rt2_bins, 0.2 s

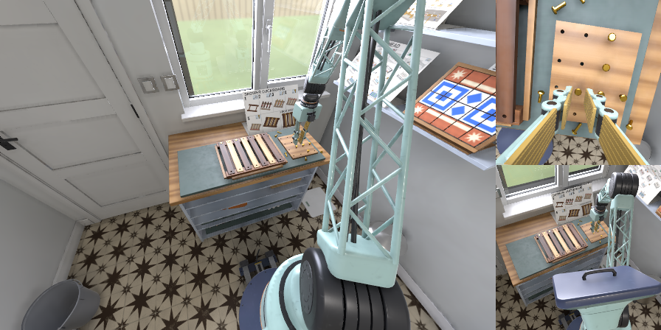R 726 -370 94, 0 0 -100, 0 -100 0, 25. Camera 55 185 749, 64 -21 -74, -32 -95 0

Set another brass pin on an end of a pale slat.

0 128 128 117 128 128 128 219
